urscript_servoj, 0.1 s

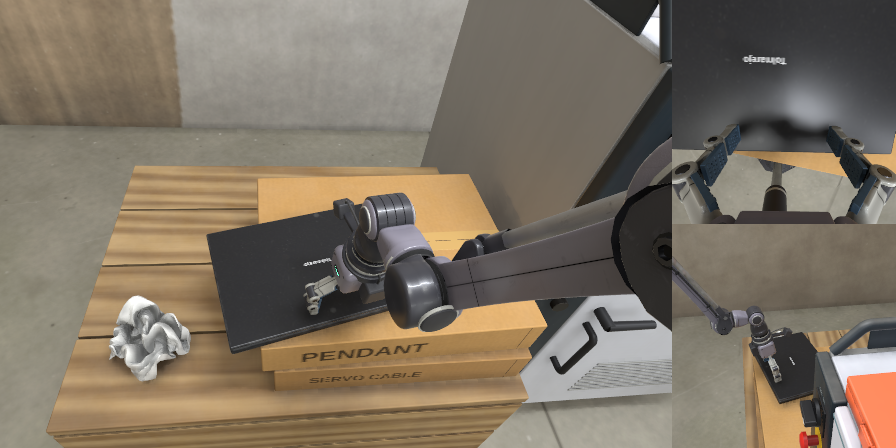R joints 35 40 149 0 78 -4, 410 -281 800, 18 -11 -98, -51 -86 1, 106. Camera 223 57 1368, 39 -57 -72, -77 -63 9
servoj([0.6051, 0.6965, 2.6063, 0.0075, 1.3591, -0.0677])
rq_move(0)

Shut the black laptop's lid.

servoj([0.6073, 0.6726, 2.5876, 0.0120, 1.3590, -0.0705])
